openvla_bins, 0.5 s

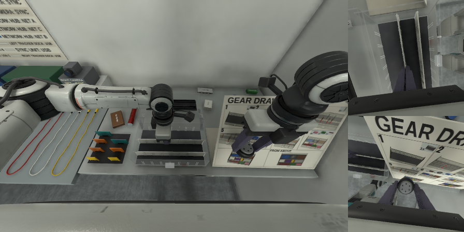R 234 102 380, 0 61 79, 100 0 0, 56. L -33 111 520, 0 62 79, -2 79 -62, 2. Base. Head 0 52. Camera 519, 0 -62 -79

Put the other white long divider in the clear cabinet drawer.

128 128 128 128 128 128 98 128 133 134 128 128 128 0 128 128 128 128 128
